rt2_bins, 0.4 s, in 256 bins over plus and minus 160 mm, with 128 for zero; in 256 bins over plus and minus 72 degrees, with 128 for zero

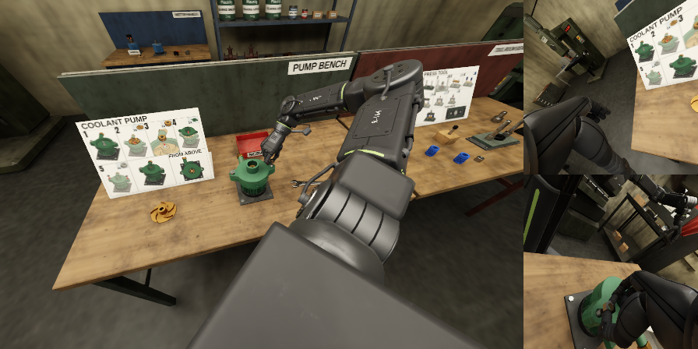R 339 -484 139, 7 6 -100, 12 99 6, 6, tips 15 25 90, 15 50 92, 5 38 53, -9 36 47, -18 35 42. L 559 102 305, 0 0 -100, -100 0 0, 81, tips 13 10 103, 18 -89 104, 3 -90 105, -11 -90 102, -24 -88 86. Base. Head -56 48. Camera 98 -67 598, 38 -56 -74, -83 -56 0

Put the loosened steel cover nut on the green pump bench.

0 128 127 131 128 128 125 255 128 128 128 128 128 128 128 128 128 128 128 128 128 128 128 128 128 128 128 128 128 0 128 128 128 128 128 128 128 128 128 128 128 128 128 128 128 128 128 128 128 128
